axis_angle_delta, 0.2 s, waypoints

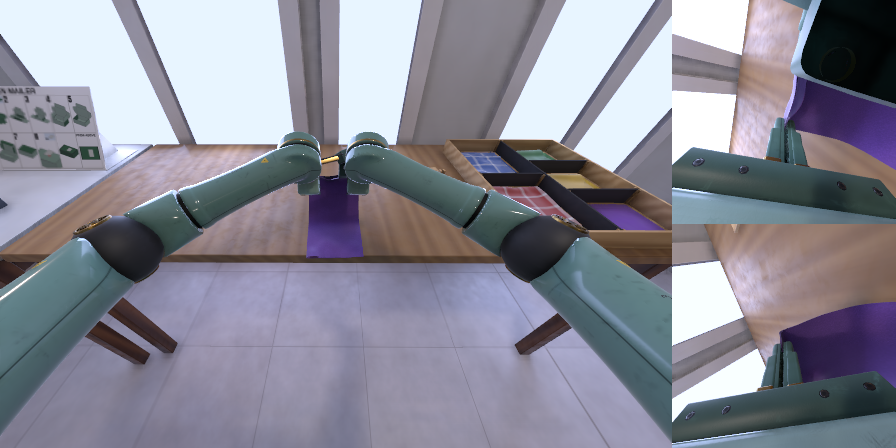R 766 -47 129, 78 4 -63, -63 4 -77, 2. L 765 61 129, 77 -3 -63, -63 -5 -77, 2. Base. Head 0 42. Camera 220 0 448, 74 0 -67, 0 -100 0

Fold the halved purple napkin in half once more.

right position: 0.4 0.1 0.0; rotation: 0.00 -1.00 -0.01 0.2; gripper: 0.0
left position: 0.4 0.0 0.0; rotation: -0.01 -1.00 0.00 0.2; gripper: 0.0
base: 0.0 0.0 0.0
head: 0.1 0.0
